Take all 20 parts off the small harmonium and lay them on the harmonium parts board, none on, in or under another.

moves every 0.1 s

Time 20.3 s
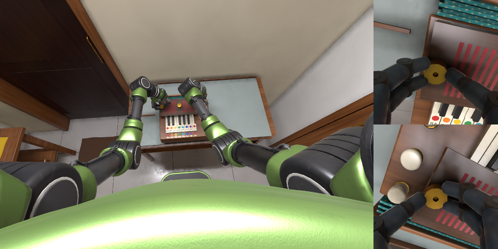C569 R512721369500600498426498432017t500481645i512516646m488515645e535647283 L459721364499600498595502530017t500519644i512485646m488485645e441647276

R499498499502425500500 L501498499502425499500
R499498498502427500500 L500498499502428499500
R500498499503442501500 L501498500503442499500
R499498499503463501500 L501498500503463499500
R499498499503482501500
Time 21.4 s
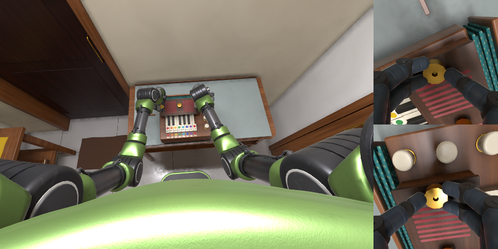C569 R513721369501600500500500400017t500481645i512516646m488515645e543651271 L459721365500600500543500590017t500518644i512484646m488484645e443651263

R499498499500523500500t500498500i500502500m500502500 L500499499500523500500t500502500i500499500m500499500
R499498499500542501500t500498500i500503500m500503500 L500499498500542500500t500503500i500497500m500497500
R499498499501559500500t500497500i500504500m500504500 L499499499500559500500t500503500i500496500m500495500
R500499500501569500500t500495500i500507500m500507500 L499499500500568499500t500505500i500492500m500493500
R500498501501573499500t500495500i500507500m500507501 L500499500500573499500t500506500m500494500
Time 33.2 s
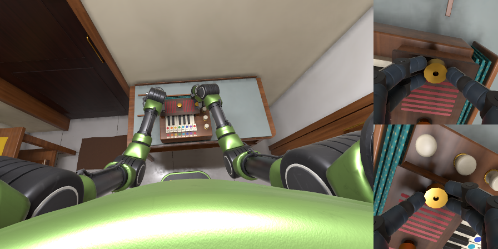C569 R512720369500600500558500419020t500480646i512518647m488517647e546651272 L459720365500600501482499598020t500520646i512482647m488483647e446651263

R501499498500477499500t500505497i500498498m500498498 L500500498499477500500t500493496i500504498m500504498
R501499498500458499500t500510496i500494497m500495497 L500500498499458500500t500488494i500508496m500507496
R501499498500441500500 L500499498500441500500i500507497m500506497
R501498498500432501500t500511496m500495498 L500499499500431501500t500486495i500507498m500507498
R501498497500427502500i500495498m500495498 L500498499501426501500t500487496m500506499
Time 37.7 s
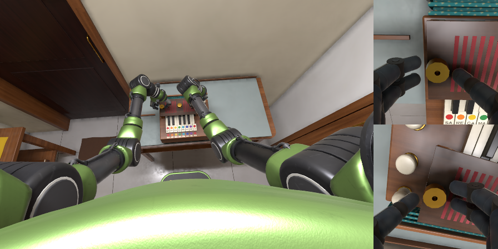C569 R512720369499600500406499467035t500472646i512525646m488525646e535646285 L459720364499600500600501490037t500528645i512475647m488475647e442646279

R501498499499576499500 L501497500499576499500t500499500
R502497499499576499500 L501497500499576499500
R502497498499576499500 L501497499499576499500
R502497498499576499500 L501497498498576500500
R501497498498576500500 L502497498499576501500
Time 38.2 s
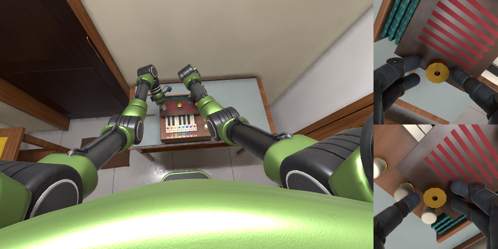C569 R513720369500600501422499562035t500473646i512526647m488525646e530636302 L459720364500600501545501410036t500528645i512474647m488474646e445636296

R501497498498576501500 L501497497499576501500
R501497498499576501500 L501497498499576501500
R501498497499576501500 L501498498499576501500
R501499497499576501500 L501499498499576502500
R501500498499576501500 L501499498500576502500
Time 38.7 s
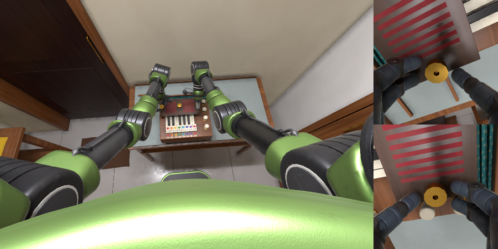C569 R513720368501600501511499599035t500473646i512526647m488525646e535633307 L459720364501600500448501414036t500528645i512474647m488474646e452633299

R500500498499576501500 L500499498500576502500
R500500498500576502500 L500499498500576501500
R500499498500576502500 L499499498500576501500
R499499498500576502500 L499500498501576501500
R499498498501576502500 L499500499501576501500
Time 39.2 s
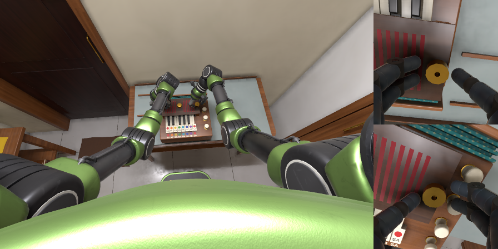C569 R513720369501600500590499544035t500473646i512526647m488525646e543642295 L459720364501600499400501498036t500528645i512474647m488474646e454642286

R499498498501576501500 L499499499502576501500
R499498498501576501500 L499499499502576501500
R499498499501576501500 L499499499502576500500
R498499499502575501500 L499499500502575500500
R498499500502573501500 L499499501502572500500
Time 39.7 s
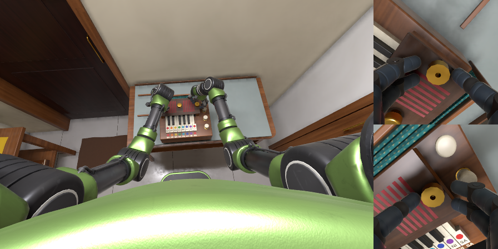C569 R513720368501600498585498448035t500473646i512526647m488525646e546650278 L459721364500600498445502583036t500528645i512474647m488474646e448650269

R497498500503558501500 L499498502503558500500
R498498501503537501500
L500498502503518499500
hold
hold
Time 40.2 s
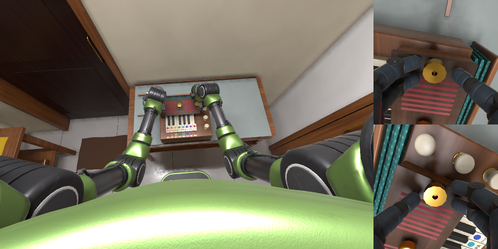C569 R512720369500600500557500418035t500473646i512526647m488525646e546651272 L459720365500600500483500599036t500528645i512474647m488474646e446651263

hold
R500499499
Rt500501500i500499500 Li500501499
Rt500510500i500490500m500491500 L500499498500499500500t500492500i500510499m500508500
R500500500500498500500t500512500i500488500m500489500 L500500498500498500500t500489500i500512500m500511500
R500501500500497500500t500508500i500492500m500492501 L500500497500497500500t500489500m500511500
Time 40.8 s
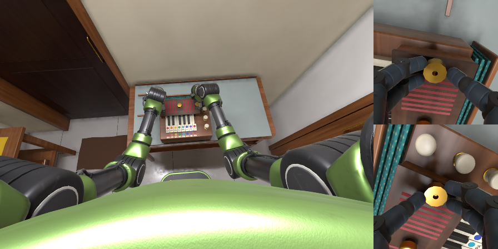C569 R512720369500600500557500418022t500479646i512519647m488519646e546651272 L459720365500600500483500599024t500521645i512481646m488480646e446651263

R501501500500496500500t500502498i500499498m500500499 L500500497500497500500t500498500i500501500m500501500
R501501499500485500500t500506496i500495497m500499498 L500500497500485500500t500496498i500503498m500501499
R501501498500466499500t500511495i500491496m500495497 L500501497500466500500t500492496i500505497m500503498
R501500498500448500500i500492497 L500500498500447500500t500489495i500506497m500506497
R500499498500435500500t500511496i500493498m500494498 L501500498500435500500t500489496
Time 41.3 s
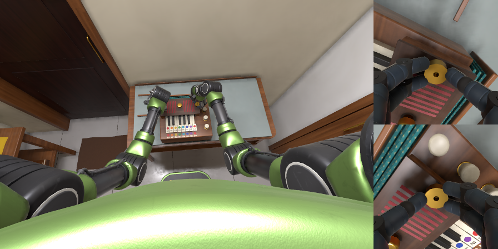C569 R513720369501600500582499443018t500481644i512516645m488516645e546651274 L460720364501600500449501586018t500520645i512484645m488484645e447651265

R501499498500428501500 L501499499500428501500t500489496
R500498498500425501500 L501498498500425501500m500504499
R501498499500424502500 L501499498500424502500
R501499499499423502500 L501499498500423502500
R501499499499423501500 L501499499499423501500
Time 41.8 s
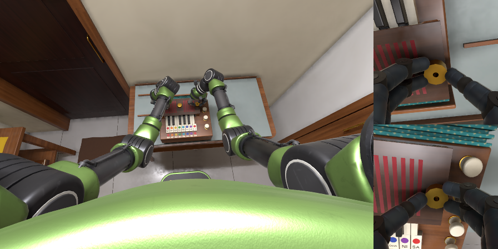C569 R513720369501600501593499537017t500482644i512516646m488516645e545645290 L460721364501600501400501505017t500519644i512485645m488485645e453645280

R501499499499424501500 L501498499499424501500
R501499500498424501500 L501498499498424501500
R500499500498424500500 L500498499498424501500
R500499500498424500500 L501498499498424500500
R500499500499424500500 L501498499499424500500
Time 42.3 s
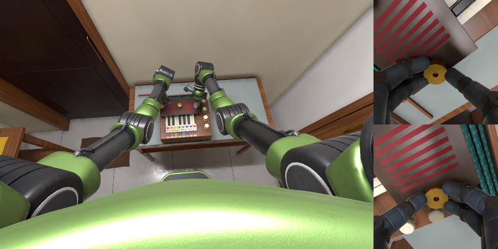C569 R513720369499600501518499598017t500481644i512516645m488516645e538635307 L459721365500600501442501419017t500519644i512484645m488484645e454635298

R500499500499424499500 L501498499499424500500
R499499500499423499500 L501498499499423499500
R500498500500423499500 L500498499499423499500
R500498500500423499500 L500497499499423499500
R500498500500424499500 L500497499499424499500
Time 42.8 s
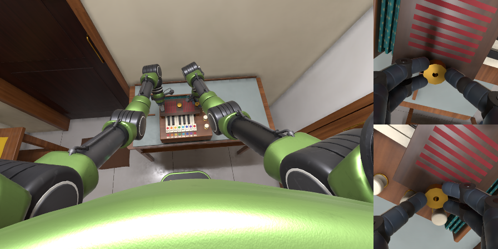C569 R513720369498600500427499568017t500481644i512516645m488515645e530633307 L459720364499600500538501408017t500519644i512484645m488484645e447634300

R499498500500424498500 L500498498500424499500
R499498500501424498500 L500498498500424498500
R499498500501423499500 L500498498500424498500
R499498500501423499500 L500498498500424498500t500491497m500506498
R500498500501423499500 L500498499501424499500
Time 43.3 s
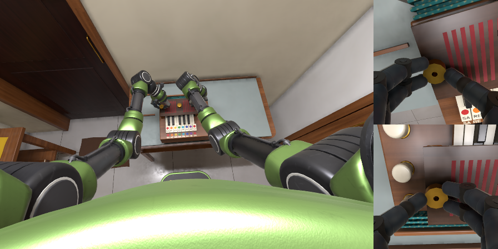C569 R512720369499600498401499484017t500481644i512516645m488515645e532643291 L459720364499600499596501473017t500518644i512484645m488484645e442644285

R500498499502423499500 L500498499501424499500
R499498499502423499500 L500498499501424499500
R499498498502424500500 L500498499501425499500
R499498499502427500500 L499499498502427500500
R500498499503435500500 L499498499502435500500
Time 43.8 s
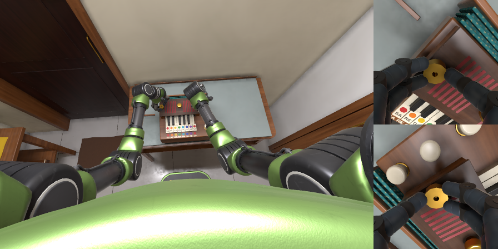C569 R512720369500600498460498408017t500481644i512516646m488516645e540650275 L459720364500600498575501567017t500518644i512484645m488484645e442650268

R500496499503455500500 L500496498503455500500
R500494498 L500494499502475500500
R500491498502489501500 L500490499
R500488498 L499487499
R500485499 L499485499t500492497i500505499
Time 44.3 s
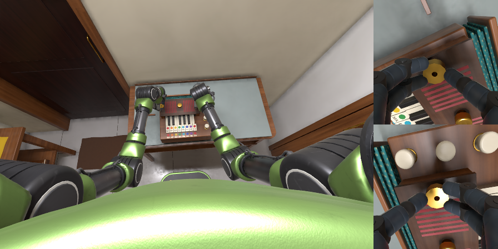C569 R513718369501600500499500400017t500482644i512516646m488516645e544651271 L459718364501600500543500590017t500518644i512484645m488484645e444652263

R500484498t500510497m500493498 L499485498t500495499i500503500m500503499
R500489499500500500500 L499488498
R500493499 Li500505498m500505498
Lt500493498i500506498m500506498
Lt500491497i500507498m500507497
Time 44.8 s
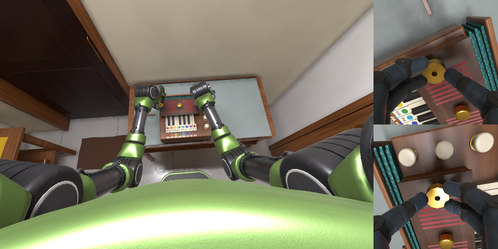C569 R512714369500600500499500400017t500483644i512517646m488517645e544652271 L459714364500600500543500590018t500518645i512483646m488484645e443652262

R500499499
hold
hold
R512500499500503500500 L493501490
R526500499500506500500 L485502481
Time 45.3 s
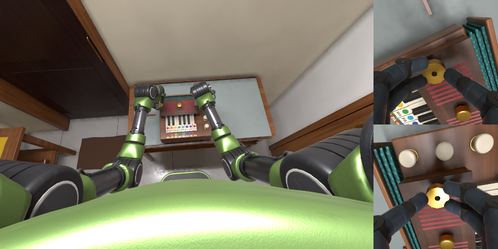C569 R514714369500600500498500400017t500483644i512517646m488517645e544652270 L458714363500600500543500590017t500518644i512483646m488484645e443652262

R545501498500510500500 L475504467
R558502496500512500500t500508498i500492498m500491497 L467504457
R567504496500514500500 L463508450
R569508497500515500500 L463515450
R560522497500514499500 L469530459
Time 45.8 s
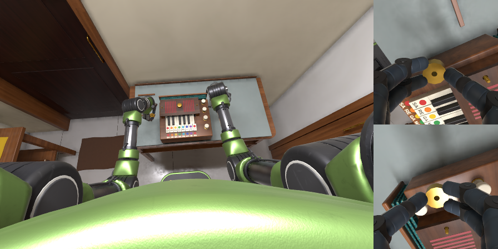C569 R534716369500600500484500401017t500482645i512516646m488516645e548653267 L447717349500600500543500590017t500518644i512483646m488484645e441654247

R548539496500511499500 L477546471
R531555496500507499500 L486559484
R518564498 L493565493
R508568498 L497565497
R504566497 L498561498
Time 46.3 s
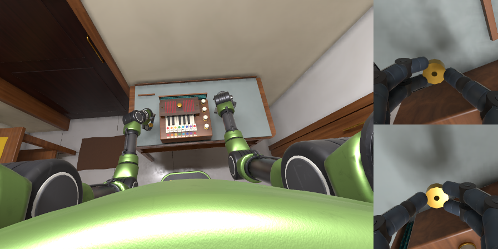C569 R547738368501600500474500404017t500482645i512516646m488516645e550652270 L441740342500600499543500590017t500518644i512483646m488484645e441654245

R502556496 L499551497
R502542497 L499538497
R501525497 L500523497
hold
hold
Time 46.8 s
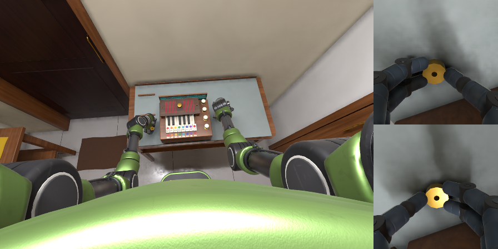C569 R547752367501600500474500404017t500482645i512516646m488516645e549650277 L441753341500600500543500590017t500518644i512483646m488484645e441653251

hold
L500501499
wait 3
R500499500
hold
R500499501
hold
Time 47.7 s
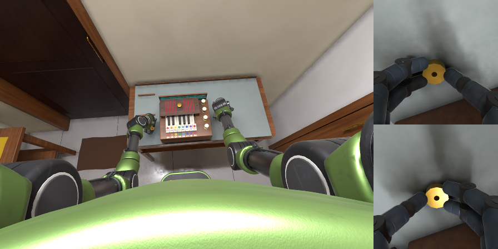C569 R547752368501600500474500404017t500482645i512516646m488516645e549650278 L441753342500600500543500590017t500518644i512483646m488484645e440653251

hold
hold
Rt500507498i500495498m500494498 Lt500494498i500505498m500505498
Rt500502499i500498499m500498499 Lt500498499i500502499m500502499
Rt500499500i500501500m500501500 Lt500501500i500499500m500499500
Rt500498500i500502500m500502500 Lt500502500i500498500m500498500
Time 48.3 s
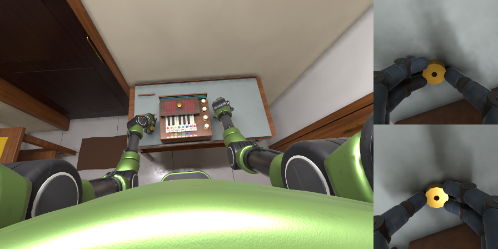C569 R547752368501600500474500404019t500480645i512517646m488517645e549650278 L441753342500600500543500590019t500519644i512483646m488483645e440653251

Rt500497500i500503500m500503500 Lt500503500i500497500m500497500
Rt500496500i500504500m500504500 Lt500504500i500496500m500496500
Rt500493500i500509500m500509500 Lt500511501i500488501m500488501
Rm500507501 Lt500513501i500486501m500490501
Ri500505500 Lt500513501i500487501m500493501
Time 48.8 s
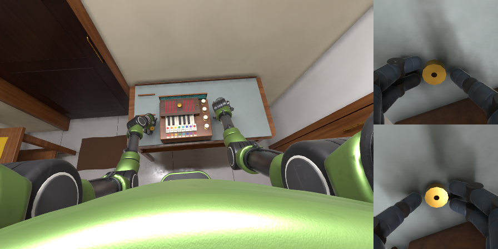C569 R547752368501600500474500404032t500475645i512524646m488523646e549650278 L441753342500600500543500590033t500526645i512476646m488475645e441653251

Rm500502501 Lt500509501i500490501
hold
L500500499t500497500i500502500m500502500
R500498499 L500498498t500489498i500508499m500506499
R500493499 L499493498t500483496i500513498m500509498
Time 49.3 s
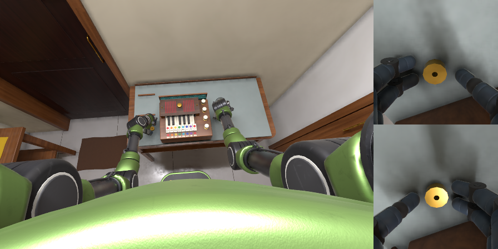C569 R547752368501600500474500404037t500472645i512527646m488526647e549650278 L441753341500600500543500590039t500529645i512471646m488474646e441653251

R499485499 L499484498i500511498
R499470499500503500500 L498469499501502500500t500505502i500497501m500494502
R500455499500507500500 L498455498500507500500t500510503m500492502
R501438499500517500500 L500440499500516500500
R503426500500528500500 L503430500500525500500
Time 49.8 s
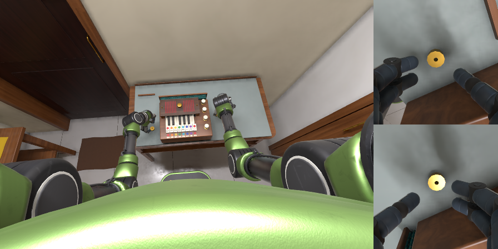C569 R547737368501600500464500407037t500472645i512527646m488527647e549652271 L440738341500600500551500586042t500530645i512471647m488471646e441654245

R503428501500542500500 L511424502500534500500
R503438502500553500500 L520425507500541500500i500499500m500499500
R502457503500561500500 L536439516499546500500
R502473504500565500500 L552457525499550500500
R502485504503566501500 L565474533499551499500
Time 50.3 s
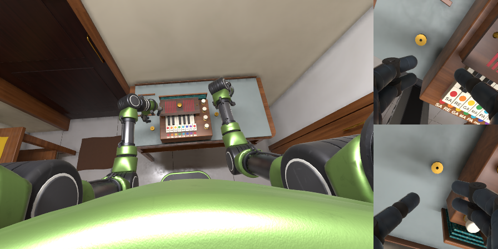C569 R548718369499600500412499453037t500472645i512527646m488527647e548651275 L452715347499600500589500546043t500531645i512470647m488470646e441654250

R502490503506566502500 L573485538499552499500
R502492501509566503500 L577492541499552499500
R502492501511566505500 L578495542500551499500
R503492500511566507500 L570496538500546499500
R503492501511565509500 L557496531500538499500
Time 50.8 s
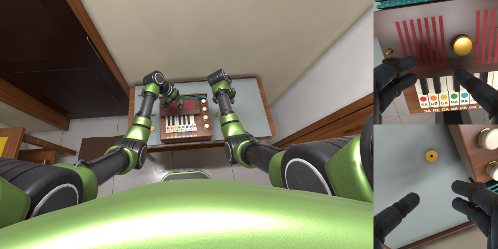C569 R548715370498599515408493538037t500472645i512527646m488527647e546648282 L479712362499600500598501481043t500531645i512470647m488470646e447647277

R503492499511564512500 L537497519500525499500
R502492497511564514500 L520498510
R502491494511563517500
R502490492510564519500 L502498499500502499500
R502489490508567520500
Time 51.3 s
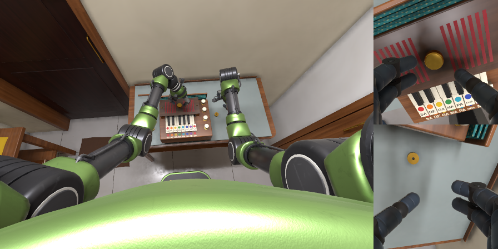C569 R549712369498595532470469590037t500472645i512527646m488527647e549649281 L486712366500600500594500465043t500531645i512470647m488470646e451641288

R502487489505571520500
R503487489499571520500
R503487489494568521500
R503488489490564521500
R502488489489563520500
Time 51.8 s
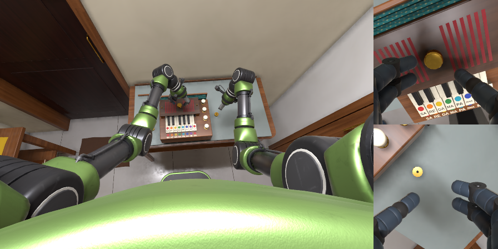C569 R550708365502596529560476576037t500472645i512527646m488527647e553650276 L486712366500600499594499465043t500531645i512470647m488470646e451641288

R501487489488562517500
R500487489487561515500 L499499499
R500489490483554510500
R500491492480544507500
R500493495483529504500
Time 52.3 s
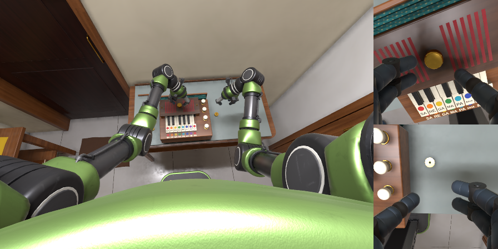C569 R551704362501600507598498517037t500472645i512527646m488527647e555651275 L486712366500600500594499465043t500531645i512470647m488470646e451641289

hold
hold
hold
hold
R499499499
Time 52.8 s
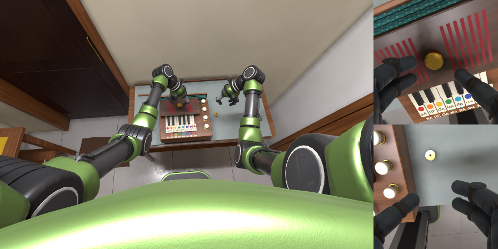C569 R551703361500600500600500508037t500472645i512527646m488527647e555650277 L486712366500600499594499465043t500531645i512470647m488470646e451641288

hold
hold
L499500500
hold
hold
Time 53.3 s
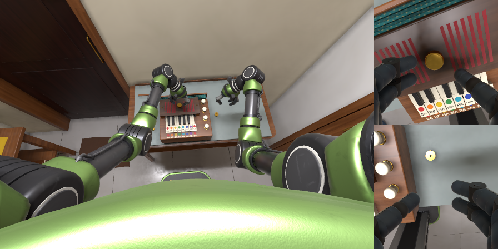C569 R551703362500600501600500508037t500472645i512527646m488527647e555650277 L486712366500600499594499465043t500531645i512470647m488470646e451641289

L499499499
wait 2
L499510500
L499520501
L499527501
L500526500
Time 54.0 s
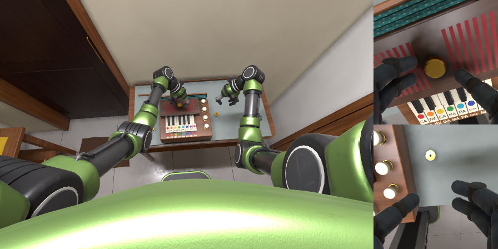C569 R551703362500600501600500508037t500472645i512527646m488527647e555650277 L486718367500600499594499465043t500531645i512470647m488470646e452640291

L500518500
L500510499
hold
hold
hold
hold
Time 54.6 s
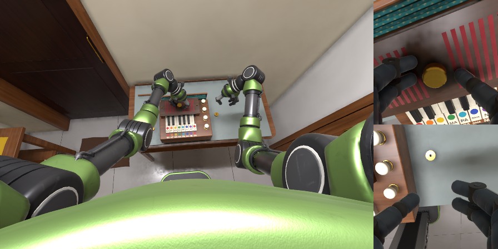C569 R551703362500600501600500508037t500472645i512527646m488527647e555650277 L486721367500600499594499465043t500531645i512470647m488470646e452639292

Lt500496500i500504500m500504500
Lt500488500i500512500m500512500
Lt500488500i500512500
Lt500488500i500512500m500512500
Lt500498499i500502499m500502499
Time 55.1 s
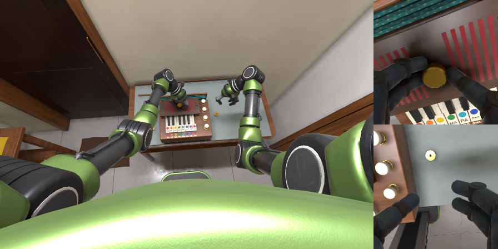C569 R551703362500600501600500508037t500472645i512527646m488527647e555650277 L486721367500600499594499465021t500520646i512481647m488481647e452639292

Lt500491496i500505497m500506497
Lt500484492i500511495m500512495
Lt500481491i500514494m500515494
L499498499t500482492i500513495
L499496499i500514496m500515495
L499493499
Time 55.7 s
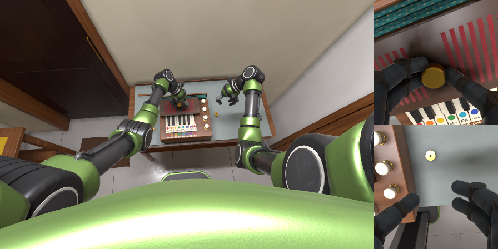C569 R551703361500600501600500508037t500472645i512527646m488527647e555650277 L486721367500600499594500465018t500517644i512483645m488482646e452639292

L498488499i500514495
L498484498
L498480498
L498478499
L499479499t500488496i500510497m500511496
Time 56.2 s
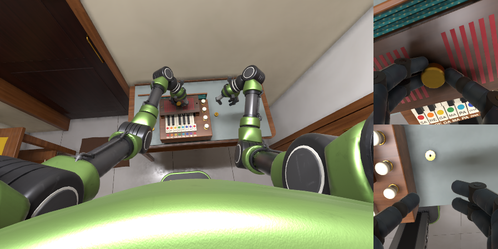C569 R551703361500600501600500508037t500472645i512527646m488527647e555650277 L486717366500600500594499465018t500517644i512483646m488482646e451640290

L499483499t500489496i500509497
hold
L500493499t500487496i500510496m500512496
Lt500485494i500512495m500513495
Lt500483493i500513495m500515494
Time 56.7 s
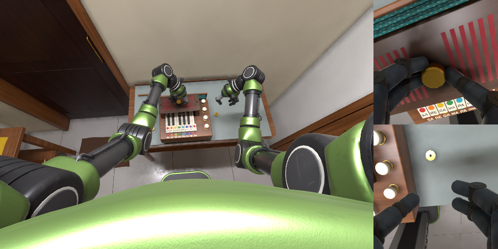C569 R551703361500600501600500508037t500472645i512527646m488527647e555650277 L486712367500600500594499465018t500518644i512483646m488482646e451640289

Lt500482493i500514495m500516494
hold
Lt500483493
hold
R496494497t500504500i500495500m500495500 L496499500500497500500
R488485494 L489500501500493500500
R476474490t500504500m500495500 L480500503500487500500
